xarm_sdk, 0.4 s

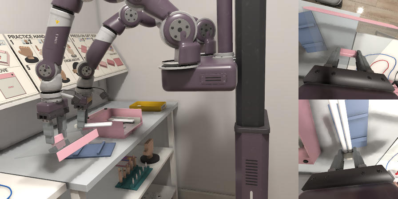R 506 126 116, 18 6 -98, -32 95 0, 31. L 450 343 143, 6 0 -100, 0 100 0, 49. Base. Camera -149 983 425, 37 -90 -22, -93 -36 -8
right.set_servo_cartesian([506.3, 126.0, 116.2, 179.9, 10.9, -161.3])
right.set_gripper_position(278)
left.set_servo_cartesian([450.3, 343.0, 142.8, 179.8, 3.2, 179.9])
left.set_gripper_position(445)
base.move(0.0, 0.0, 0.0)

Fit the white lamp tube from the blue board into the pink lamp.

right.set_servo_cartesian([510.5, 56.4, 116.7, 179.9, 10.9, -166.3])
right.set_gripper_position(188)
left.set_servo_cartesian([450.3, 342.8, 143.3, 179.8, 3.1, 179.9])
left.set_gripper_position(356)
base.move(0.2, 0.0, 0.0)
